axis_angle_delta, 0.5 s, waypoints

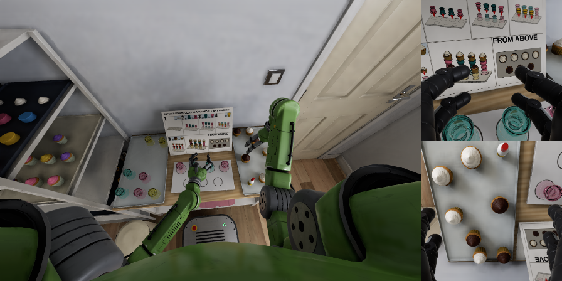R 432 -294 251, 0 0 -100, 0 100 0, 126, tips 18 -74 147, 18 74 147, -18 74 147, -18 -74 147. L 453 9 142, 92 -25 -31, -26 -97 1, 51, tips 19 34 146, 18 -33 146, -18 -34 146, -18 34 146. Base. Camera 101 -7 855, 54 -5 -84, -9 -100 0

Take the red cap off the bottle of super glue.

right position: -1.2 0.2 -0.7; rotation: 0.00 0.01 -1.00 9.8; gripper: 10.0; thumb: 0.0 1.6 0.0; index: 0.0 -1.9 0.0; middle: 0.0 -1.9 0.0; ring: 0.0 1.9 0.0
left position: -0.8 -4.4 0.2; rotation: -0.05 -0.14 -0.99 10.5; gripper: 5.2; thumb: 0.0 0.0 0.0; index: 0.0 0.1 0.0; middle: 0.0 0.0 0.0; ring: 0.0 0.0 0.0
base: 0.0 0.0 0.0
